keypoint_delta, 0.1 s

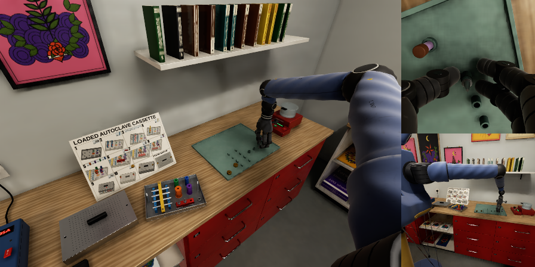R 369 718 880, 1 100 -4, 22 -5 -97, 20, tips 0 -22 177, 15 20 178, -15 20 178. Base. Camera 754, 0 59 81, 100 0 0

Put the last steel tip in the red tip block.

R500500500502499491498500509t500505500i500495500m500495500 B500500500
